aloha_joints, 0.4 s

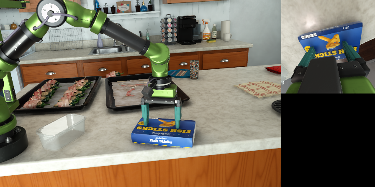R joints 8 47 12 76 -29 68 -79, 521 -2 987, 0 0 -100, 92 -39 0, 94. Camera 409 -725 1335, 6 95 -32, 99 -9 -6
[0.138, 0.824, 0.218, 1.325, -0.511, 1.186, -1.383, 1.00]

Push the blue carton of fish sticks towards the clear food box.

[0.177, 0.701, 0.192, 1.574, -0.438, 1.037, -1.209, 1.00]
